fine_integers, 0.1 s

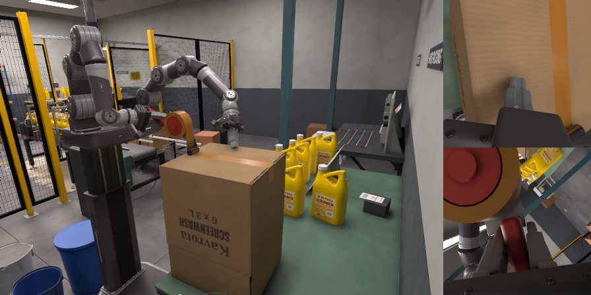R 364 -46 614, 32 93 -20, -52 0 -85, 28. L 640 64 507, 36 -52 -78, -27 -86 44, 0. Base. Camera 1120 -846 806, -49 82 -29, 86 50 -3
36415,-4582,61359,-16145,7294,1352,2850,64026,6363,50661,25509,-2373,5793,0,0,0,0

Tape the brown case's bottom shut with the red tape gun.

36528,-4569,61191,-16185,7553,1617,46,64462,6339,50354,25538,-2371,5776,0,-330,1,0
